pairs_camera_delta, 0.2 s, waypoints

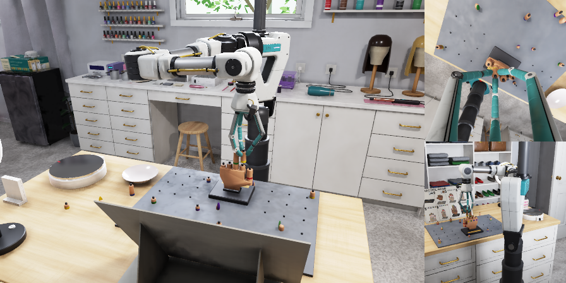R 102 35 1009, 1 92 40, -94 -12 31, 12, tips 0 -13 199, 11 6 199, -10 6 199. Base. Camera 611, -1 -92 -40

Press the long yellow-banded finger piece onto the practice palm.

position x=-1 y=+2 z=+2 rotation rx=+0.3 ry=+0.2 rz=+0.5 grip=-12 thumb thumb_x=+0 thumb_y=+9 thumb_z=-2 index index_x=-12 index_y=-7 index_z=-4 middle middle_x=+12 middle_y=-7 middle_z=-4 | base forward=+0 left=+0 turn_left=+0.0
